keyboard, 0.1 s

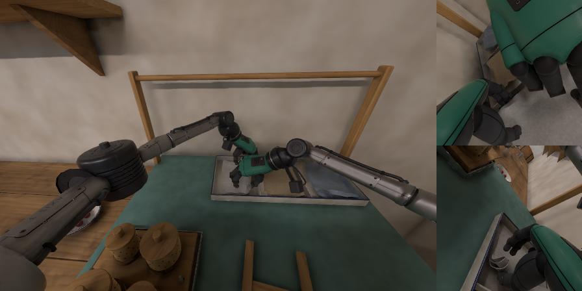R 80 396 393, -12 95 27, -98 -15 11, 34, tips 15 22 124, 23 71 125, 6 71 125, -10 41 66, -22 40 58. L 92 395 513, -10 97 21, -99 -10 2, 35, tips 15 -22 125, 24 -71 125, 7 -72 125, -10 -40 66, -21 -39 59. Base. Head 13 24. Camera 429, -1 52 86, 100 3 0

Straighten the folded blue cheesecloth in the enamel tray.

R> d2 L> f1
